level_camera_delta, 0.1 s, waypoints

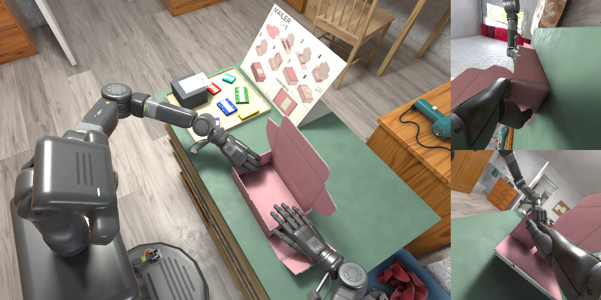R 198 880 251, -28 87 40, -52 -49 70, 30, tips 56 104 74, 27 145 96, 4 153 103, -18 145 98, -39 120 87. L 92 848 490, 68 73 5, -38 30 88, 5, tips 15 -36 123, 20 -55 123, 4 -58 123, -12 -61 121, -27 -65 109. Base. Camera 876, 0 84 55, 100 0 0

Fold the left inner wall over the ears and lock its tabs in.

R500512498497502500495t498501501i500493507m500500500r500499500l500498502 L500510500499500498496t504465481i500511495m500505498r500503499l500505499 B500500500
